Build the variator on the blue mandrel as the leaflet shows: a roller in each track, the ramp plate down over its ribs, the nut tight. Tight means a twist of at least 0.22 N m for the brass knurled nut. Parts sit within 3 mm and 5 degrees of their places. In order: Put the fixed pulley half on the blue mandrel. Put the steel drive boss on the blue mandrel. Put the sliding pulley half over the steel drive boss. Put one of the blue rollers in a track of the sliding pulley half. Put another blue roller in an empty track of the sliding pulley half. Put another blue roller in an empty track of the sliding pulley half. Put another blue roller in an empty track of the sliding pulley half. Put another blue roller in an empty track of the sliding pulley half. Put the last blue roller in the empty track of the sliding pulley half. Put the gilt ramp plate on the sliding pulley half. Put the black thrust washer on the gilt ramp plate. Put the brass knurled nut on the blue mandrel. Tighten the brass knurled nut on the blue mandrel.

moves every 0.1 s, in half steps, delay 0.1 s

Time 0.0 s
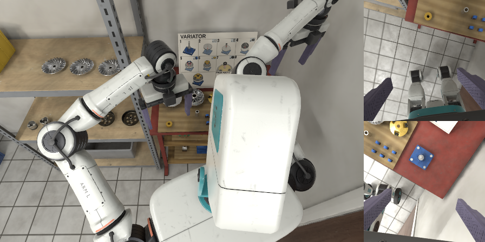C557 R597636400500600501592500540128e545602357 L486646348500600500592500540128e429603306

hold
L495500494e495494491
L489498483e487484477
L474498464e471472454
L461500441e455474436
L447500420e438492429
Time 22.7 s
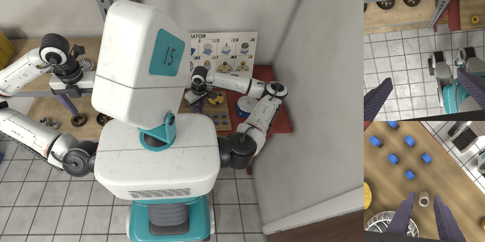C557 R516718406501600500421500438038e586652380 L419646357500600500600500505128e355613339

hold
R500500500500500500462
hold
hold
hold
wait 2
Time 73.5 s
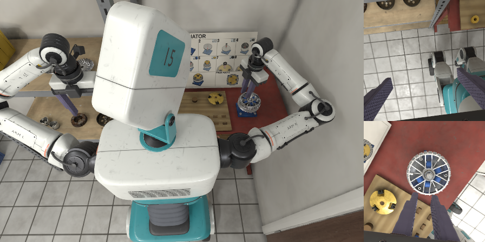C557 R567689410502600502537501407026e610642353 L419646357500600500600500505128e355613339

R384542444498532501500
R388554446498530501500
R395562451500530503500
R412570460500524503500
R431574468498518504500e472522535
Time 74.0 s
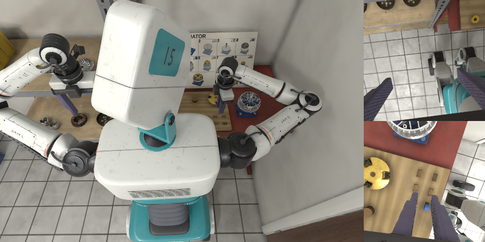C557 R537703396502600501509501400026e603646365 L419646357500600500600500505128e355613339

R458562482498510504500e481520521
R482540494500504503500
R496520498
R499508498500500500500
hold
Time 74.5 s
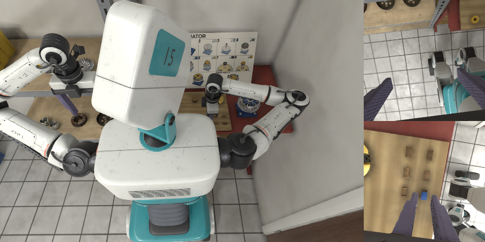C557 R530714392501600500502500400026e600650368 L419646357500600500600500505128e355613339

hold
R501512502
R500522503
R500520503
R500514500
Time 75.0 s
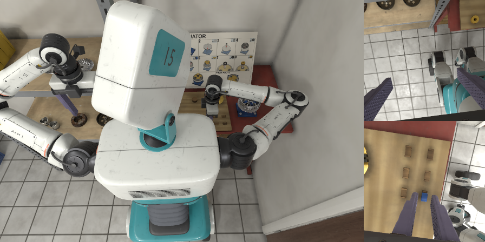C557 R530717393501600500502500400026e600651368 L419646357500600500600500505128e355613339

hold
hold
hold
R500500500500500500474
hold
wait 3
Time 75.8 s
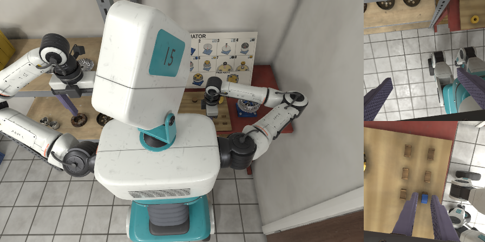C557 R530719393501600500502500400016e600651368 L419646357500600500600500505128e355613339

hold
hold
hold
R500484500
R504466502498504501500
R521448511500518500500
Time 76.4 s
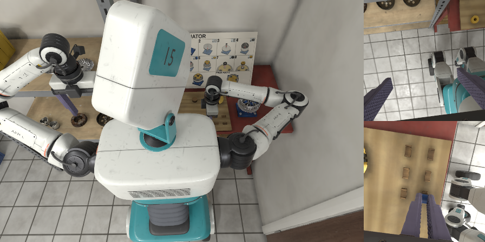C557 R530715393501600500501500400011e600650367 L419646357500600500600500505128e355613339

R541436523500534500500
R564428536500554500500
R580426546500568500500
R589428554500578500500
R594434558499584498500
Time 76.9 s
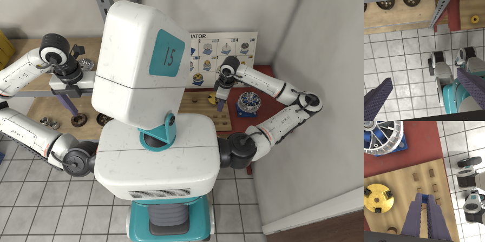C557 R548696403500600500450500414011e607643359 L419646357500600500600500505128e355613339

R600444561499588498500e509478483
R602454565500590497500e507478487
R606472566500590497500
R604492563500586497500
R585524550502572496500
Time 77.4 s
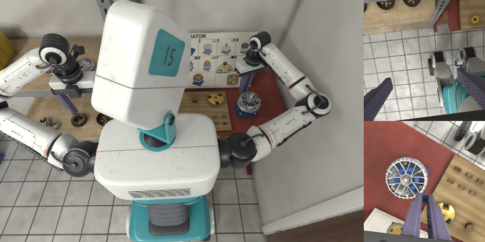C557 R576686419499600498402498480011e608639356 L419646357500600500600500505128e355613339

R561548536502552496500
R533556520502530496500
R512550508502512499500
R501534502
R498520501
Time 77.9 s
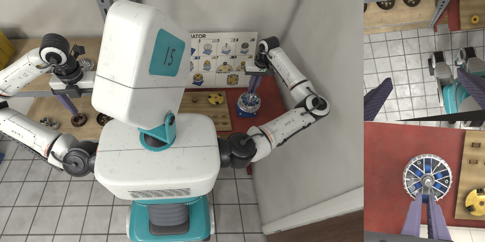C557 R584697424500600499400500507011e609643355 L419646357500600500600500505128e355613339

R498510501
R498506501
hold
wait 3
R497500500
R497504500
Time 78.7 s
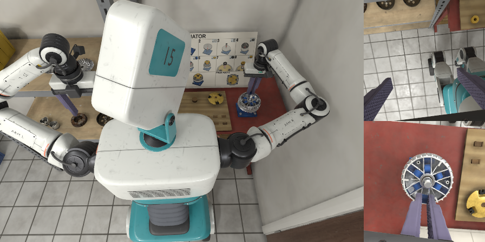C557 R584699424500600499400500506011e609643355 L419646357500600500600500505128e355613339

R497508500
R500508500
hold
hold
R502500499
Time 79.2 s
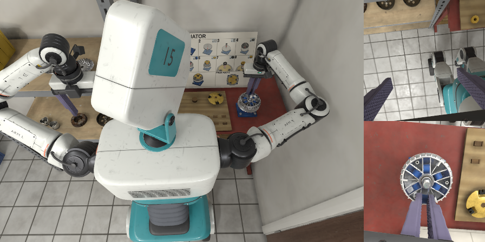C557 R583700424500600499400500506011e609643355 L419646357500600500600500505128e355613339

R502496499
hold
hold
R500504503
R501510502
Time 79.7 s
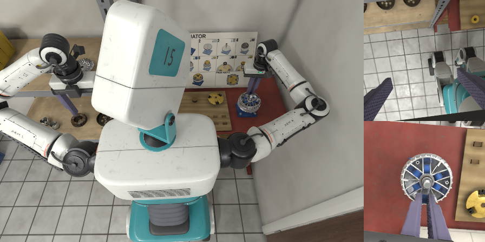C557 R584699424500600499400500506011e609643355 L419646357500600500600500505128e355613339

hold
hold
hold
R498502501500500500515
R499506498
hold
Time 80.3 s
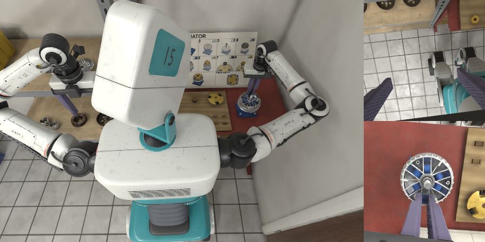C557 R584701424500600499400500506011e609644355 L419646357500600500600500505128e355613339

hold
hold
hold
hold
R494490502500502500500
R481480505500504500540
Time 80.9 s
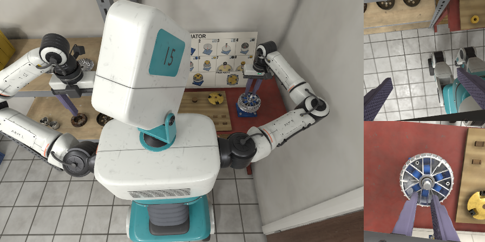C557 R583700424500600499400500507026e609644355 L419646357500600500600500505128e355613339

R449480510500510500540
R417484515500514500540
R393488523500518500540
R382496525500522500540e450494563
R383518523500522500540e448496559
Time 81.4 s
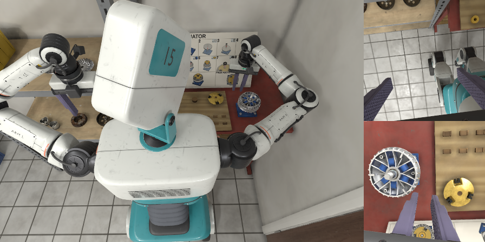C557 R560697429500600499402500521026e600642368 L419646357500600500600500505128e355613339

R395540519500520500540e449508555
R426560513500514500540e463524534
R457572506501508502540
R483560501501504502536
R494540499
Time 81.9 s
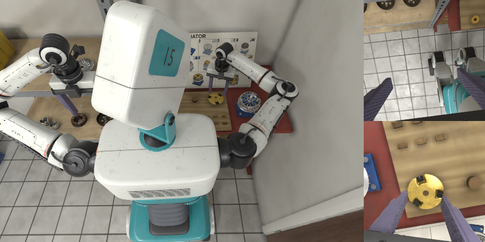C557 R543712432500600499405501532066e592648376 L419646357500600500600500505128e355613339

R500520500
hold
hold
hold
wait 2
R498512501
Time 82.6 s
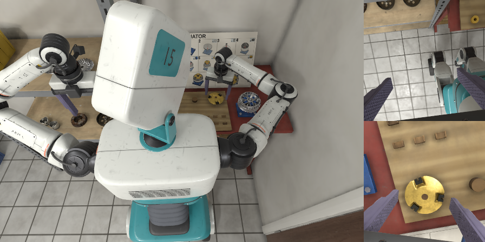C557 R543714432500600499405500532102e592649376 L419646357500600500600500505128e355613339

R498522501
R498526501
R499522498
R499514498498500501500
hold
